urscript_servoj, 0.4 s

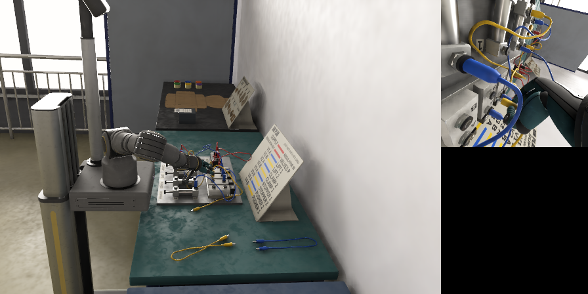R joints 63 70 63 143 -19 -28 -136, 438 157 98, 87 9 -49, -10 100 0, 2, tips 15 28 91, 16 46 92, 6 38 52. Torso joints 593. Base. Camera 308 -1295 832, 9 92 -39, 100 -8 6
servoj([1.1081, 1.2187, 1.1081, 2.4876, -0.3334, -0.4894, -2.3803])
rq_move(249)
set_thumb([0.015, 0.028, 0.091])
set_index([0.016, 0.046, 0.092])
set_middle([0.006, 0.038, 0.052])
set_torso([0.593])
set_base([0.000, 0.000, 0.0000])

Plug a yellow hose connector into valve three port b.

servoj([1.1382, 1.2996, 1.0833, 2.4777, -0.4195, -0.4879, -2.3839])
rq_move(255)
set_thumb([0.016, 0.037, 0.086])
set_index([0.018, 0.037, 0.087])
